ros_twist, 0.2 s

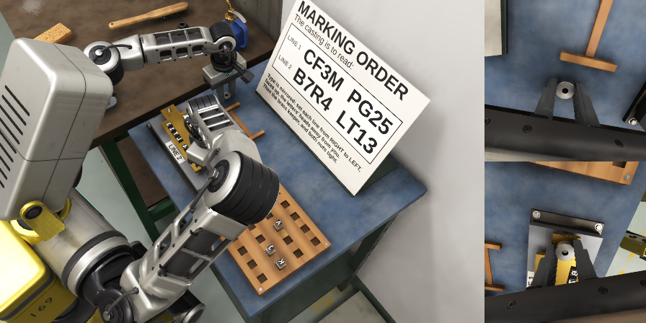R 383 -69 54, 0 0 -100, -98 -19 0, 24. L 602 99 -4, 0 0 -100, -97 24 0, 24. Base. Camera 52 -487 912, 38 37 -85, 67 -74 -2

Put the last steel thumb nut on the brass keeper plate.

right_twist: {linear: {x: 0.000, y: 0.000, z: 0.000}, angular: {x: 0.00, y: 0.00, z: 0.00}}
right_gripper: {position: 0.000}
left_twist: {linear: {x: 0.000, y: 0.000, z: 0.021}, angular: {x: 0.00, y: 0.00, z: 0.00}}
left_gripper: {position: 0.000}
cmd_vel: {linear: {x: 0.000, y: 0.000}, angular: {z: 0.00}}
